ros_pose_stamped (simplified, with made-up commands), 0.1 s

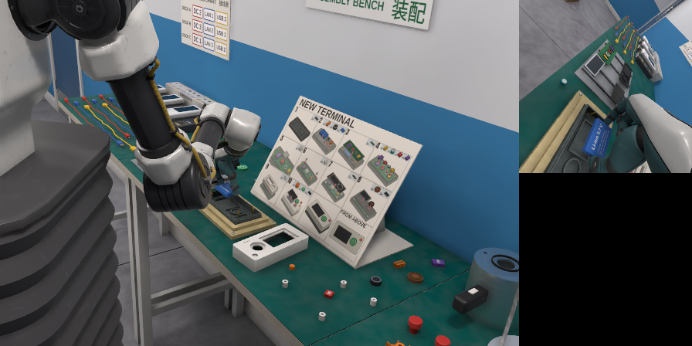R 526 -284 66, 13 -16 -98, 78 63 0, 35, tips 14 10 124, 15 76 125, 6 45 63, -10 43 55, -22 42 51. Base. Camera -625 -439 625, 91 6 -41, 9 -99 5
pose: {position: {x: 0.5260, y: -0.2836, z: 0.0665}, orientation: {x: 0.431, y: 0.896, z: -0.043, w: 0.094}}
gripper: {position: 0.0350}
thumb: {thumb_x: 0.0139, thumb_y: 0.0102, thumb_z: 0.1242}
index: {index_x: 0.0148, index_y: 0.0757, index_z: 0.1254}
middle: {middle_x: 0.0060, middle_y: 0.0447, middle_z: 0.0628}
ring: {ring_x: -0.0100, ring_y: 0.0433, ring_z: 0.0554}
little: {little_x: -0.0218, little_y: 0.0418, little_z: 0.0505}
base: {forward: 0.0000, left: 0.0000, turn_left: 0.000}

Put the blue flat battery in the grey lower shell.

pose: {position: {x: 0.5265, y: -0.2827, z: 0.0652}, orientation: {x: 0.431, y: 0.897, z: -0.043, w: 0.094}}
gripper: {position: 0.0201}
thumb: {thumb_x: 0.0145, thumb_y: 0.0258, thumb_z: 0.1232}
index: {index_x: 0.0165, index_y: 0.0602, index_z: 0.1225}
middle: {middle_x: 0.0060, middle_y: 0.0447, middle_z: 0.0627}
ring: {ring_x: -0.0104, ring_y: 0.0428, ring_z: 0.0555}
little: {little_x: -0.0214, little_y: 0.0417, little_z: 0.0511}
base: {forward: -0.0002, left: -0.0001, turn_left: 0.000}
